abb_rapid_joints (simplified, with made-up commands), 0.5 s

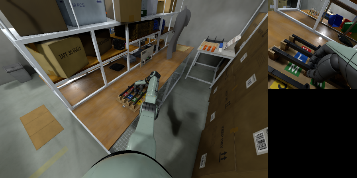R joints 26 55 45 39 -94 -60, 758 -171 64, -12 15 -98, 73 68 2, 7, tips 20 42 149, 30 68 150, 8 68 150, -14 52 67. Torso joints 634. Base. Head -10 43. Camera 112 -15 731, 72 -13 -68, -18 -98 0
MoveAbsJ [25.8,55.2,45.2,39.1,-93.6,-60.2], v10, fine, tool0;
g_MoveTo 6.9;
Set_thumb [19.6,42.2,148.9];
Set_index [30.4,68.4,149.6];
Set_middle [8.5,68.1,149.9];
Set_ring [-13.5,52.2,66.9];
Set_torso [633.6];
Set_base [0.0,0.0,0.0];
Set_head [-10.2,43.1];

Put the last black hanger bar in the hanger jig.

MoveAbsJ [25.9,55.2,45.5,39.1,-93.8,-60.1], v10, fine, tool0;
g_MoveTo 12.5;
Set_thumb [19.5,38.6,149.1];
Set_index [30.6,71.9,149.9];
Set_middle [8.3,71.9,150.2];
Set_ring [-13.5,52.3,66.9];
Set_head [-10.3,43.1];
